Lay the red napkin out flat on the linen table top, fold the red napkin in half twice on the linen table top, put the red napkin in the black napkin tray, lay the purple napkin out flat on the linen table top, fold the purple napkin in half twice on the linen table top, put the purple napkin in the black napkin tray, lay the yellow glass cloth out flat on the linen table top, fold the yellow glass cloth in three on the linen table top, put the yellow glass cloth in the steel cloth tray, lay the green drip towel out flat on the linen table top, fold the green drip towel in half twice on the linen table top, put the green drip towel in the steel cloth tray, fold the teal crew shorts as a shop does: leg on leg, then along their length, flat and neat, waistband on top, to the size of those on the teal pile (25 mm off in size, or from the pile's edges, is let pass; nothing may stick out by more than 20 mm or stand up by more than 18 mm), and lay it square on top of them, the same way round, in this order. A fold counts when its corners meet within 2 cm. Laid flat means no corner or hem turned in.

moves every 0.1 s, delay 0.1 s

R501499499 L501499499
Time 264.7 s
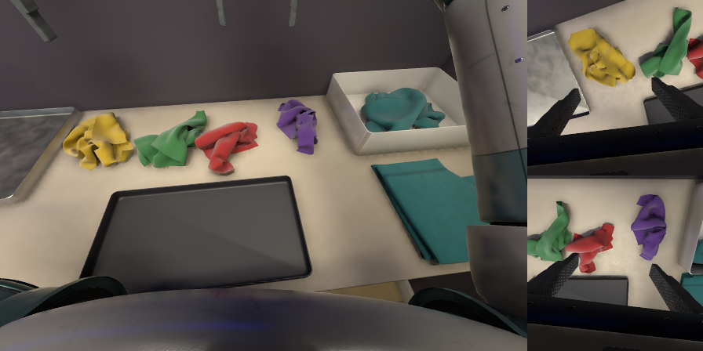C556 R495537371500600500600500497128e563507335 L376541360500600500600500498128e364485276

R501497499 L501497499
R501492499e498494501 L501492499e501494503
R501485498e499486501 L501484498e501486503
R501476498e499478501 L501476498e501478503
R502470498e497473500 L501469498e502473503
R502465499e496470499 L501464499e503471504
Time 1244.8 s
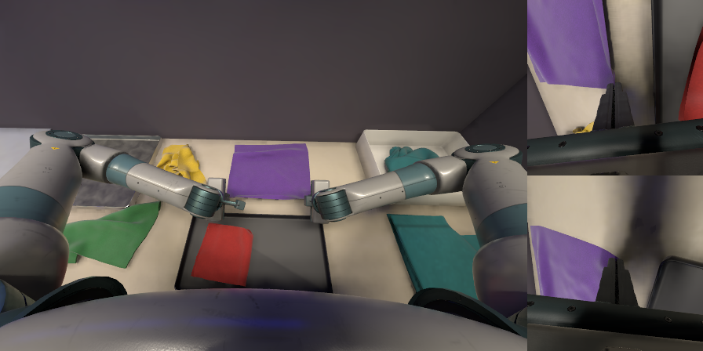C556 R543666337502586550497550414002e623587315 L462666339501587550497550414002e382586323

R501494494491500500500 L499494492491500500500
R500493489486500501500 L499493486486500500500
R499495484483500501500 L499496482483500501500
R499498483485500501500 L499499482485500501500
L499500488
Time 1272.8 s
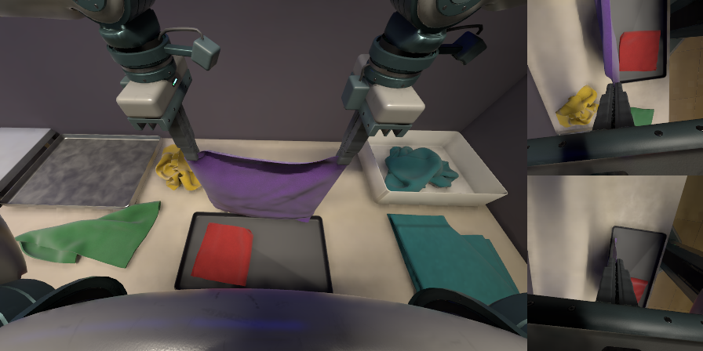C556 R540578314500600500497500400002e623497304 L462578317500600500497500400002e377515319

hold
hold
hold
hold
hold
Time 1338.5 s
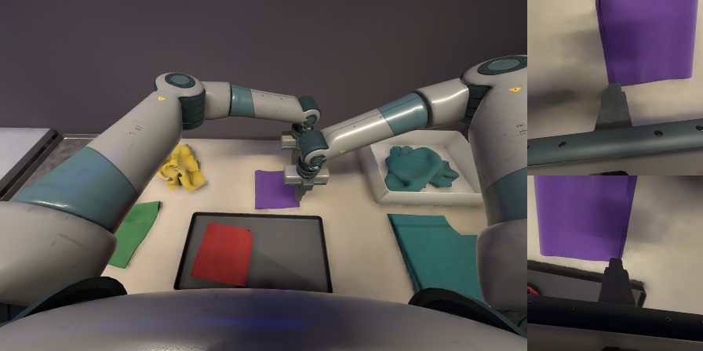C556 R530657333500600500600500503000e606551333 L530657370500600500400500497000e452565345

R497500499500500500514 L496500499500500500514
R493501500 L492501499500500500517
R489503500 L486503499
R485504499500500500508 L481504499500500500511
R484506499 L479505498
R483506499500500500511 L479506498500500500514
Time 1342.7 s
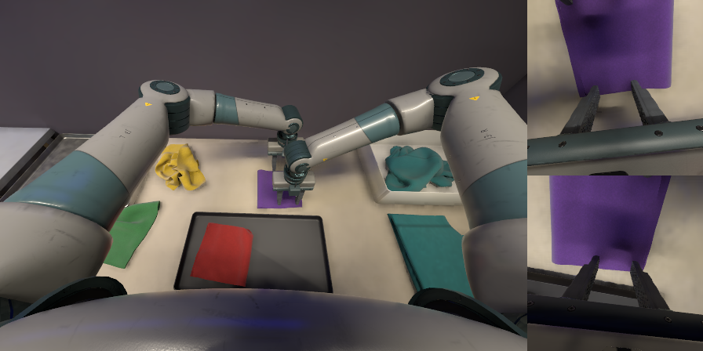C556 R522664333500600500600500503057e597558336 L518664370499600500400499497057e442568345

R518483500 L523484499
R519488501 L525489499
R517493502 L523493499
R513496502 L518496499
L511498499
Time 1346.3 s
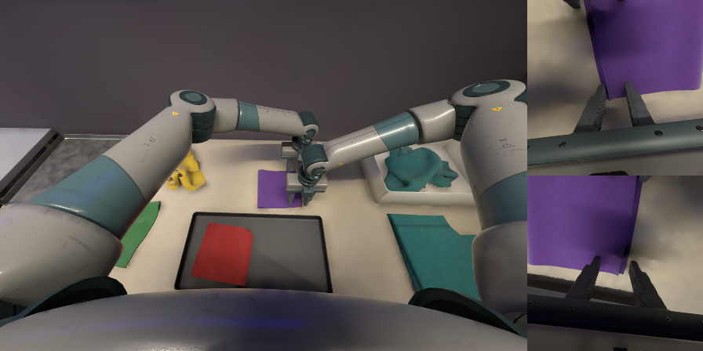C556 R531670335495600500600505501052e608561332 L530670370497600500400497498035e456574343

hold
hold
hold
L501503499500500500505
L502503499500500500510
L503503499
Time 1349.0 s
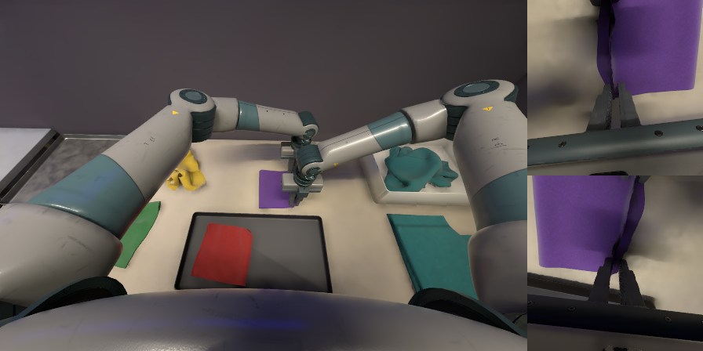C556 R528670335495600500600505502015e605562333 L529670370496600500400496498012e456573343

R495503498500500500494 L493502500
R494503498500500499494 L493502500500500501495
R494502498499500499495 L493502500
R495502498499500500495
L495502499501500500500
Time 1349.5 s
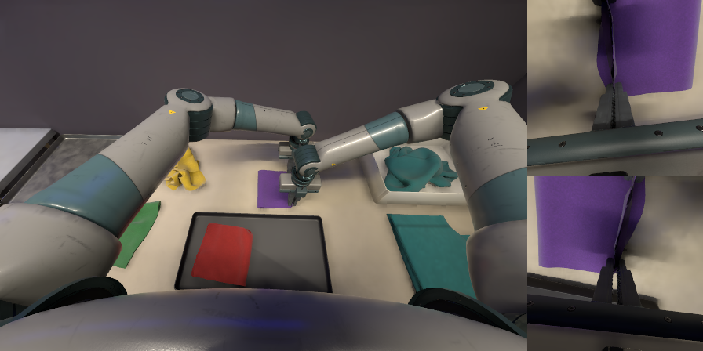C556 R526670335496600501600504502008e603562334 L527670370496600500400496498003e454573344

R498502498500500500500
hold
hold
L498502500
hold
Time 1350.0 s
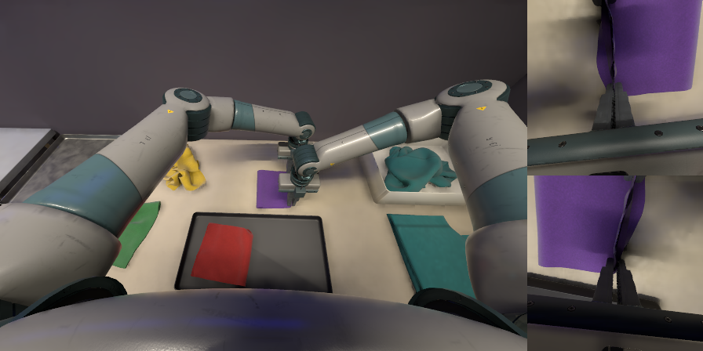C556 R525670335495600501600505502008e603562334 L526670369496600500400496498003e453573344

hold
R499500498 L498500500
R499498498500501499500 L497498500500501500500
R499494498 L497494500
R498490498 L497490500
R496483498500501502500 L497483499500501502500
R495477498500501504500e510485497 L495477499500501504500
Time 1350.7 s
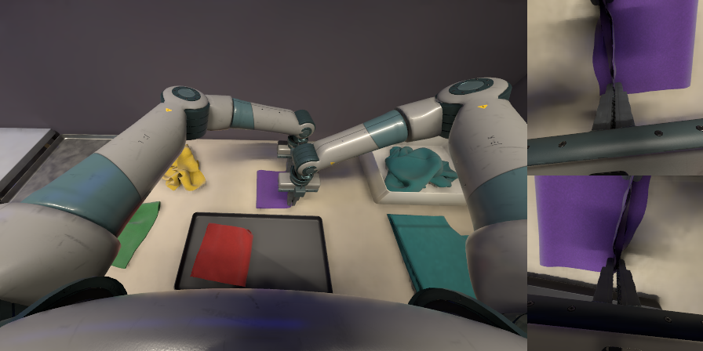C556 R525668334496600501600504501007e602561333 L525668369496600500400496499003e452572343

R493472498500501506500 L493471499501501506500
R490469499500500507500 L490468500501500507500
R486469498499500507500 L486468499500500507500
R483469499499500507500 L482469499500500507500
R480471499 L479471499e493478504
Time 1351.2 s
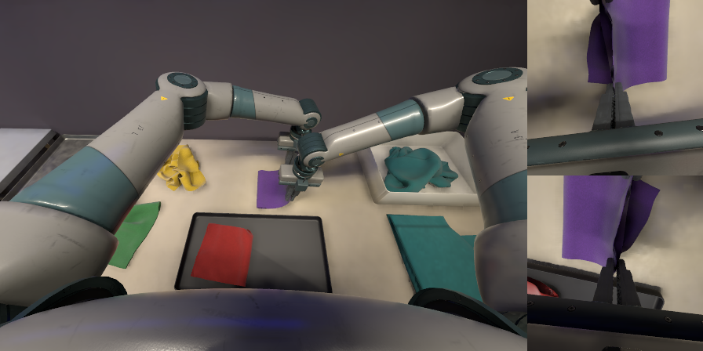C556 R521656334486599500599514500007e607555332 L521656369487599500401487500003e452563345

R478472499500500503500 L477472499500500503500
R476475498e482484508 L476474499
R475476498500500499500 L475476499500500499500
R478481499500500498500 L478481500
R482486499 L481486500500500498500
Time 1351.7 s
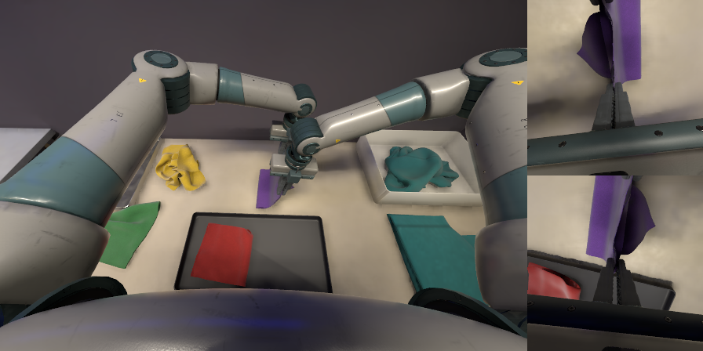C556 R512645334485599500599515500007e601548335 L512646369485599501401485500003e444554346

R489492499 L488492500
L494496499
hold
hold
L499499499
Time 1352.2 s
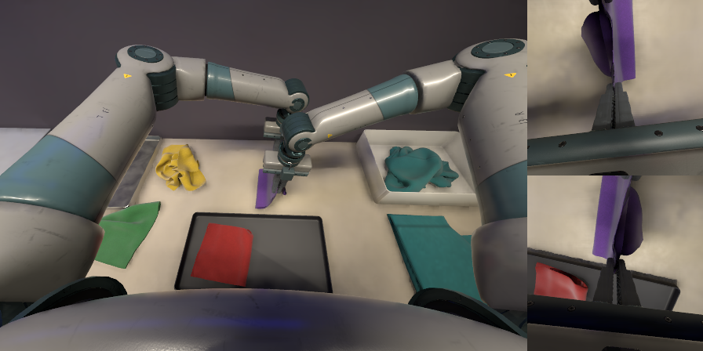C556 R509644334486599500599514500007e598546336 L510644369486599500401486500003e440553346

hold
hold
R496495499499500499500 L496496500499500499500
R492491500498500498500 L494493500498500499500
R487485501497501497500 L489489501497500498500
R483481501496501496500 L486485501496501496500
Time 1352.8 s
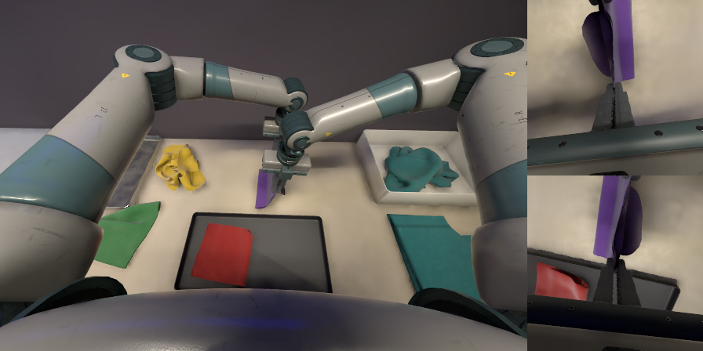C556 R508643334486599499599514500007e596546337 L509643369487599499401487500003e439553346

R483477501494502495500 L484483501494501495500
R483475499493501495500 L485483500493502495500
R487474498491501496500 L488486498491501496500
R491474496490500497500 L492487496490500497500
R493475495488500497500 L494489494488500497500
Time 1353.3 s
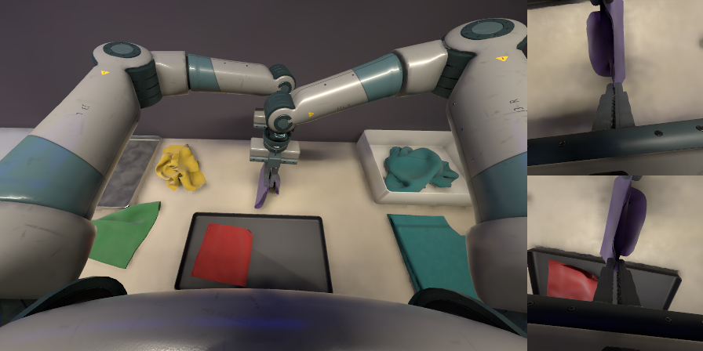C556 R502634335493599491600507497007e588540339 L504637370493599491400493503003e431551346

R495475494488499497500 L496490493488500497500
R495475494487499498500 L496491491488500497500
R496475493487500498500 L496491490488500498500
R497476493487500498500 L497492489488499498500
R498478493487500497500e490498502 L498493488487499498500
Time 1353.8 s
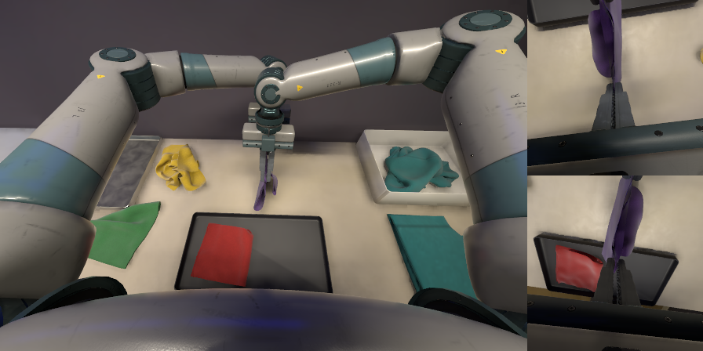C556 R500623333497596472600503497007e584538340 L501633366497596473400498503003e429554346

R499479493487500498500 L499495487487500498500e508508501
R499480492487500499500 L500495487487500499500
R500480490487500500500 L500495485487500500500
R500481488487500500500 L500495482488500501500
R500481486487499500500 L499495479488500501500
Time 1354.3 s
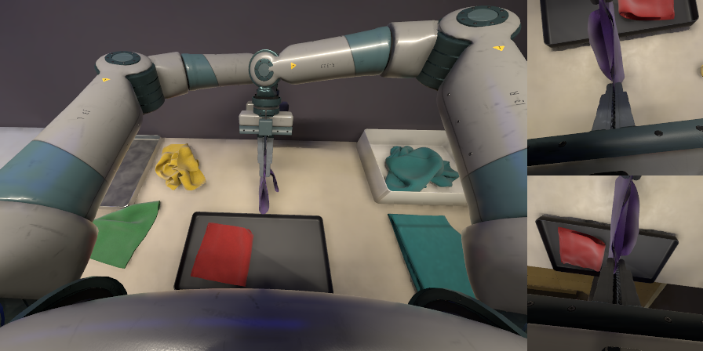C556 R500614330498590457600500497007e582537340 L501630362499590457400500503003e431555346

R499482484487500500500 L498495477488500501500
R499482482487500501500 L498495475487500500500
R499483481487500501500 L499496473487500500500
R500483481487500500500e498507501 L499496471487500500500e503512499
R500484480488500500500 L499496471487500501500
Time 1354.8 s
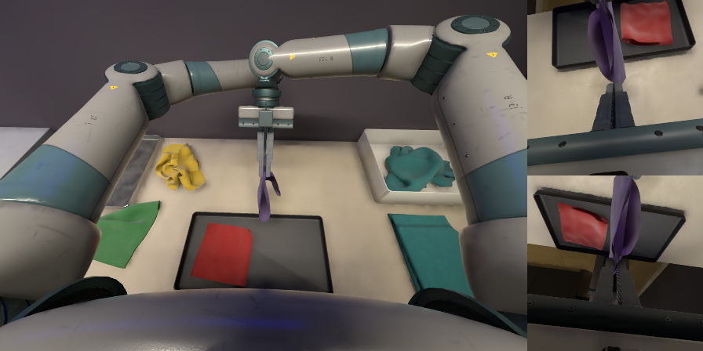C556 R499607324498581441600500497007e582540340 L501628353498581441400500503003e432560346

R499487482489500500500 L499496473489500501500
R499490485491500500500 L499497478491500500500
R499493491 L499498486
hold
hold
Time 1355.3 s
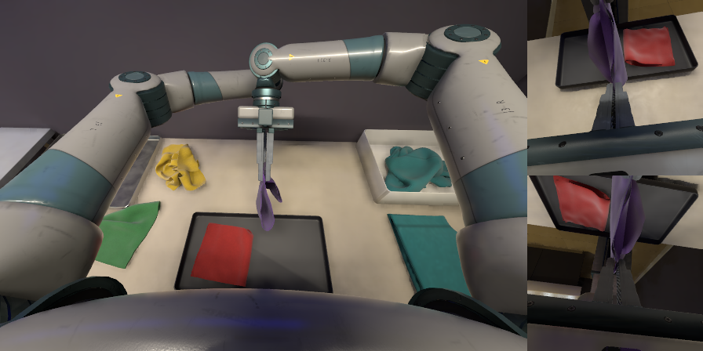C556 R499603318498571430600500497007e581543341 L500628343498571430400500503003e431564345

R500499498
L500499499
hold
hold
hold
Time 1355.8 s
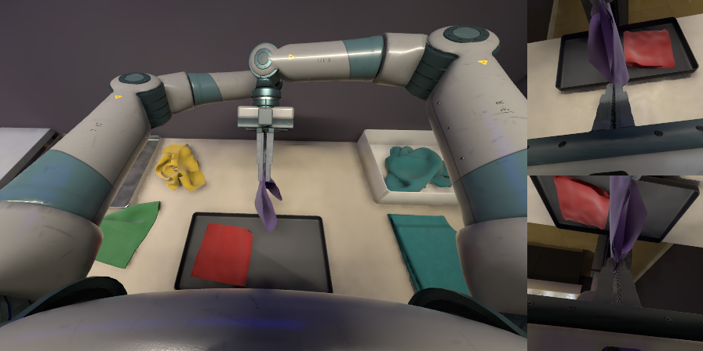C556 R499603318498571429600500497007e581543341 L500628343498571429400500503003e431565345

L501500499
hold
hold
hold
hold
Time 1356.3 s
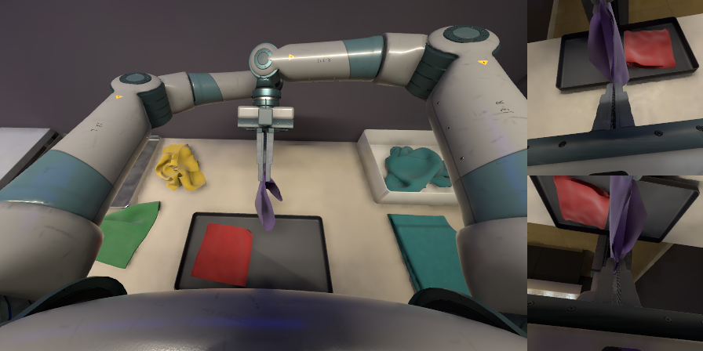C556 R499603318498571430600500497007e581543341 L501628343498571429400500503003e431565345

R502500502503500500500 L501497504503500500500
R504501505506500500500 L504495510506500500500
R508502509510500500500 L509493517511500500500
R512504511514500500500 L513491522514500500500e511480502
R516505513516500500500 L516490525517500500500
R518506513517500499500 L519489526517500499500
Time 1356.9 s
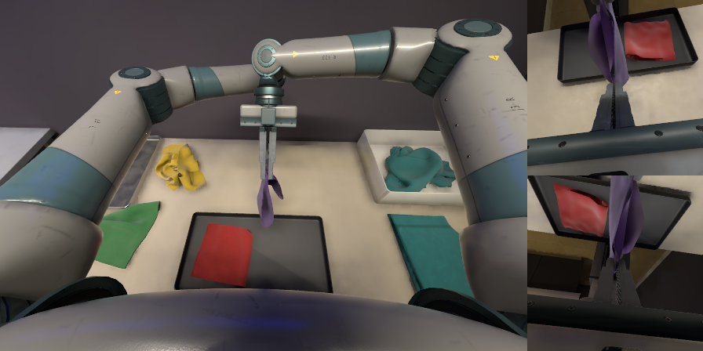C556 R501604320498577436600500497007e584540340 L503626348498577436400500503003e433561345

R520507512517500499500 L521490524518500499500
R522508512517500499500e521482491 L522490522518500499500
R523507511518500499500 L523490520518500499500
R525507510518500499500 L525490517518500499500
R527507508518500500500 L527490516518500499500e518479500
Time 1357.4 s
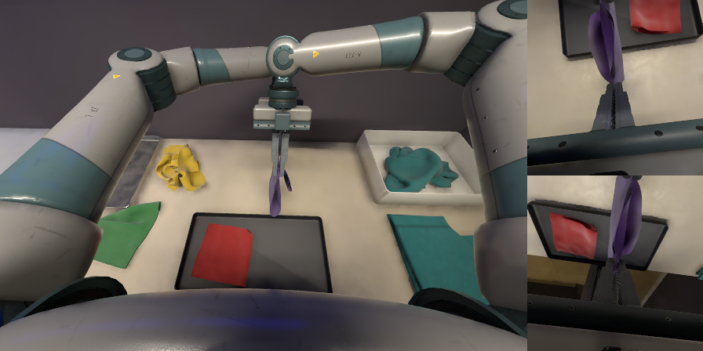C556 R509608326499590457600500497007e592533336 L511623358499590457400500503003e438553346

R530508508517500500500 L530490515518500499500
R533509508517500499500 L533490514518500499500
R536511507517500499500 L536489513517500499500
R538511507517500499500 L538490511517500499500
R538510505516500499500e535497479 L538490509517500499500e530484495
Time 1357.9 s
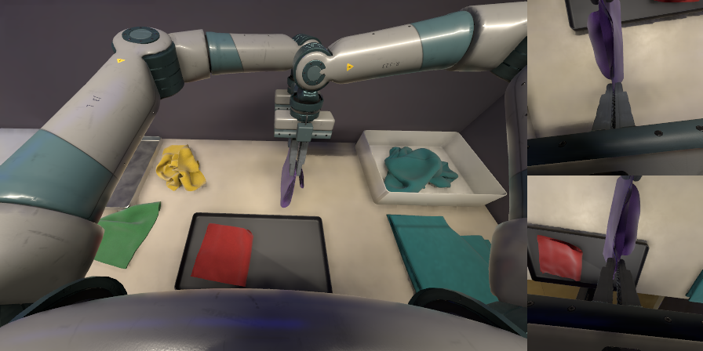C556 R522612330499598481600500497007e605529331 L524619365499598480400500503003e446545346

R533508504514500499500 L533493505515500499500
R526506502511500499500 L526493503511500499500
R515503501 L516495502507500499500
hold
hold
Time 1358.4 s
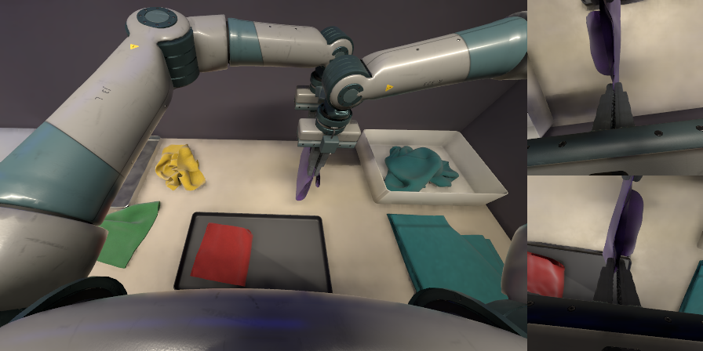C556 R535615333500600500600500497007e617527323 L537615368500600499400500503003e455538345

L499500499
hold
hold
hold
hold
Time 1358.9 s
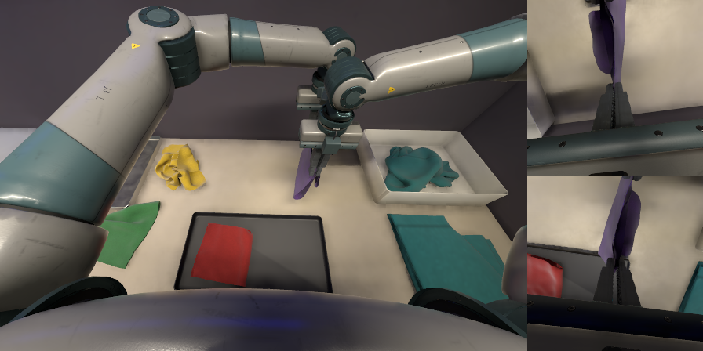C556 R536615332500600500600500497007e617527323 L537616368500600500400500503003e456538344

L498499499
hold
hold
hold
hold
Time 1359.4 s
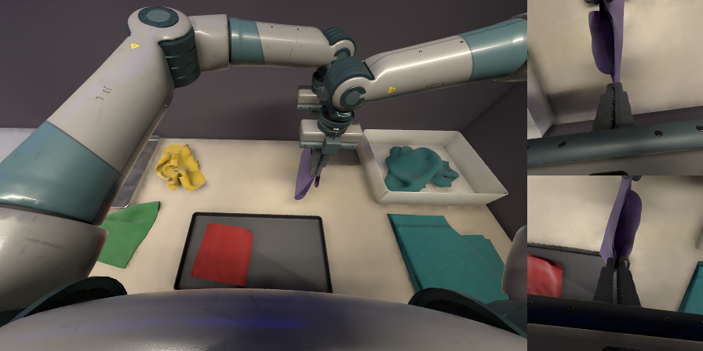C556 R536615332500600500600500497007e617527323 L537616368500600500400500503003e456538344

B495498500
B485495500
B473492500
B462488500
B452485500
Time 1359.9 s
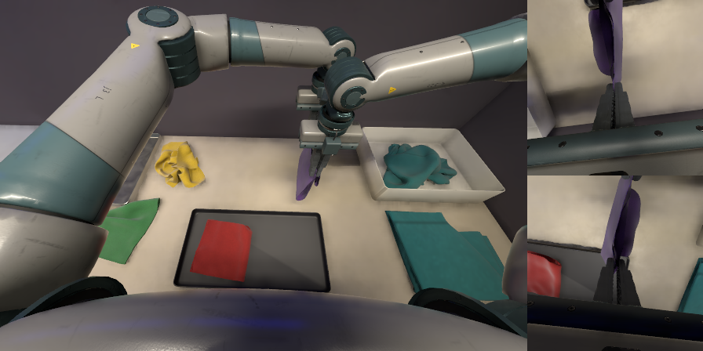C556 R536615331500600499600500497007e618527321 L537616367500600499400500503003e456538342

B445482501
B441481501
B439481500
B440481500
B443482500
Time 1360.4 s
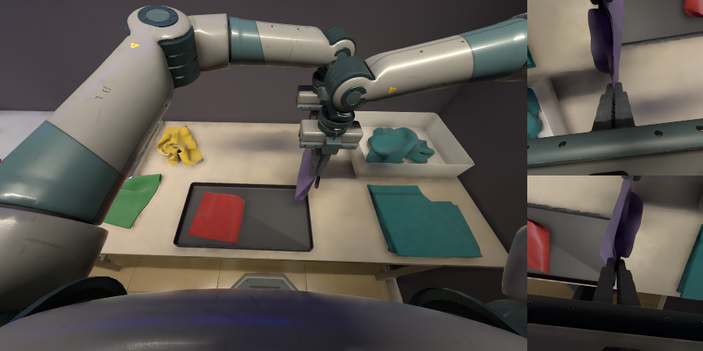C556 R536615332500600500600500497007e617527323 L537615368500600500400500503003e455538344

B449484500
B457487500
B468490500
B480493500
B492497500
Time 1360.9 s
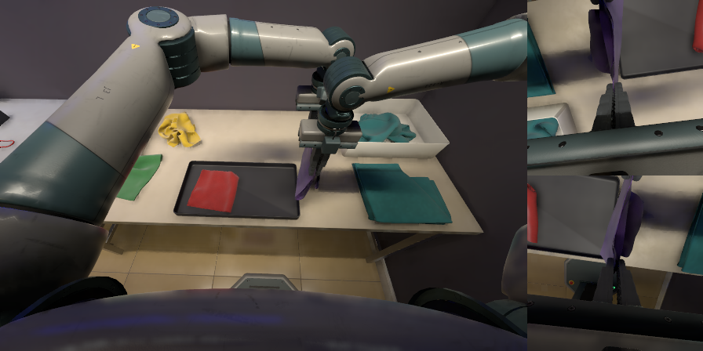C555 R535615333500600500600500497007e616527325 L537615369500600500400500503003e455539346

hold
hold
hold
hold
hold
